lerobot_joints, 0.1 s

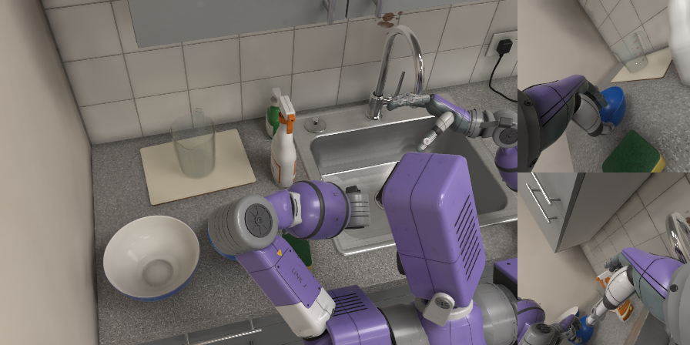R joints 94 47 -20 111 -73 49 -132, 492 -75 296, -17 96 -24, 89 25 39, 96, tips 15 -12 123, 21 106 124, 4 106 125, -13 107 122. L joints -1 146 50 137 -95 105 -40, 433 236 96, 17 32 -93, -51 -78 -36, 36, tips 15 -21 124, 21 -72 125, 4 -72 125, -12 -72 122. Torso joints 305. Camera -269 437 1131, 64 -14 -76, -23 -97 0
{"right_j1.pos": 93.7, "right_j2.pos": 46.8, "right_j3.pos": -20.4, "right_j4.pos": 111.5, "right_j5.pos": -72.9, "right_j6.pos": 49.3, "right_j7.pos": -132.0, "right_grip.pos": 100, "right_thumb_x.pos": 14.9, "right_thumb_y.pos": -11.9, "right_thumb_z.pos": 123.1, "right_index_x.pos": 21.1, "right_index_y.pos": 105.6, "right_index_z.pos": 124.2, "right_middle_x.pos": 3.9, "right_middle_y.pos": 106.2, "right_middle_z.pos": 125.3, "right_ring_x.pos": -12.6, "right_ring_y.pos": 106.7, "right_ring_z.pos": 121.6, "left_j1.pos": -0.7, "left_j2.pos": 146.4, "left_j3.pos": 50.4, "left_j4.pos": 137.0, "left_j5.pos": -95.5, "left_j6.pos": 105.2, "left_j7.pos": -39.8, "left_grip.pos": 37, "left_thumb_x.pos": 15.2, "left_thumb_y.pos": -21.2, "left_thumb_z.pos": 124.1, "left_index_x.pos": 20.8, "left_index_y.pos": -72.1, "left_index_z.pos": 125.1, "left_middle_x.pos": 4.2, "left_middle_y.pos": -72.0, "left_middle_z.pos": 125.0, "left_ring_x.pos": -12.4, "left_ring_y.pos": -72.4, "left_ring_z.pos": 121.6, "t1.pos": 305.3}

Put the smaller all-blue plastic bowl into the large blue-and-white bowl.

{"right_j1.pos": 93.7, "right_j2.pos": 46.8, "right_j3.pos": -20.4, "right_j4.pos": 111.5, "right_j5.pos": -72.9, "right_j6.pos": 49.3, "right_j7.pos": -132.0, "right_grip.pos": 100, "right_thumb_x.pos": 14.9, "right_thumb_y.pos": -11.9, "right_thumb_z.pos": 123.1, "right_index_x.pos": 21.1, "right_index_y.pos": 105.6, "right_index_z.pos": 124.3, "right_middle_x.pos": 3.9, "right_middle_y.pos": 106.2, "right_middle_z.pos": 125.3, "right_ring_x.pos": -12.6, "right_ring_y.pos": 106.7, "right_ring_z.pos": 121.6, "left_j1.pos": -3.3, "left_j2.pos": 146.0, "left_j3.pos": 48.1, "left_j4.pos": 137.8, "left_j5.pos": -99.0, "left_j6.pos": 104.3, "left_j7.pos": -37.7, "left_grip.pos": 37, "left_thumb_x.pos": 15.4, "left_thumb_y.pos": -20.9, "left_thumb_z.pos": 124.1, "left_index_x.pos": 20.7, "left_index_y.pos": -72.4, "left_index_z.pos": 125.2, "left_middle_x.pos": 4.2, "left_middle_y.pos": -72.0, "left_middle_z.pos": 124.9, "left_ring_x.pos": -12.3, "left_ring_y.pos": -72.3, "left_ring_z.pos": 121.6, "t1.pos": 305.2}
